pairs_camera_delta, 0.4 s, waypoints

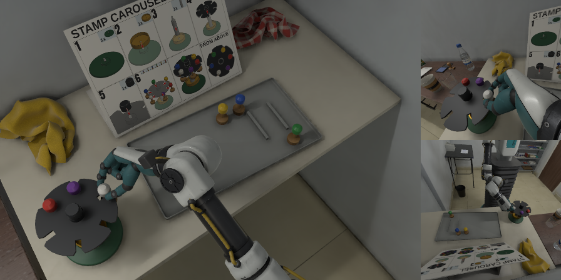R -214 100 792, -62 72 31, -60 -69 41, 10, tips 16 30 124, 16 65 125, 6 45 62, -10 43 56, -22 42 51. Base. Camera 885, 2 -52 -85

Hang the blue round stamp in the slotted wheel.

position x=-34 y=-5 z=+5 grip=-10 thumb thumb_x=+1 thumb_y=+15 thumb_z=-5 index index_x=+2 index_y=-16 index_z=-5 middle middle_x=+0 middle_y=+0 middle_z=+0 ring ring_x=+0 ring_y=+0 ring_z=+0 little little_x=+0 little_y=+0 little_z=+0 | base forward=+0 left=+0 turn_left=+0.0
